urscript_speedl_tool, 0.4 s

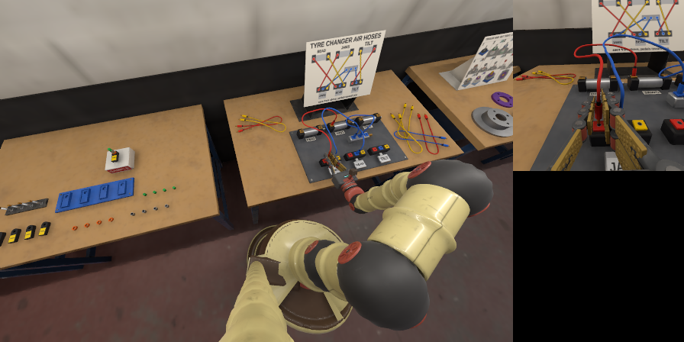R 372 772 438, -24 21 95, 97 -1 25, 11. Base. Camera 865, 0 91 42, 100 0 0

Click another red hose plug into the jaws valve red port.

speedl(in_tool([-0.012, -0.001, 0.003, 0.00, 0.00, 0.00]), a=5)
rq_move(255)
set_base([0.000, 0.000, 0.000])
